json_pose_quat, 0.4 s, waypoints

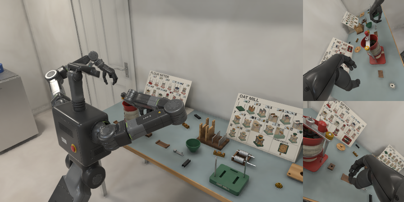R 391 -86 207, 4 2 -100, 100 -1 4, 8, tips 15 33 124, 24 57 125, 6 56 126, -10 42 58, -22 41 52. L 456 345 306, 0 0 -100, -56 83 0, 36, tips 15 -21 125, 24 -72 126, 6 -72 125, -10 -40 66, -21 -39 60. Base. Camera -492 -1056 991, 62 64 -46, 70 -71 -6
{"right": {"position": [0.391, -0.086, 0.207], "rotation": [0.007, 0.710, 0.704, 0.024], "gripper": 0.008, "thumb": [0.015, 0.033, 0.124], "index": [0.024, 0.057, 0.125], "middle": [0.006, 0.056, 0.126], "ring": [-0.010, 0.042, 0.058], "little": [-0.022, 0.041, 0.052]}, "left": {"position": [0.456, 0.345, 0.306], "rotation": [0.001, -0.294, 0.956, 0.002], "gripper": 0.036, "thumb": [0.015, -0.021, 0.125], "index": [0.024, -0.072, 0.126], "middle": [0.006, -0.072, 0.125], "ring": [-0.010, -0.040, 0.066], "little": [-0.021, -0.039, 0.060]}, "base": [0.000, 0.000, 0.000]}

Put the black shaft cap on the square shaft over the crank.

{"right": {"position": [0.405, -0.053, 0.267], "gripper": 0.000, "thumb": [0.014, 0.040, 0.122], "index": [0.023, 0.055, 0.124], "middle": [0.006, 0.051, 0.124], "ring": [-0.010, 0.043, 0.057], "little": [-0.021, 0.042, 0.052]}, "left": {"index": [0.024, -0.071, 0.126], "little": [-0.021, -0.039, 0.059]}}
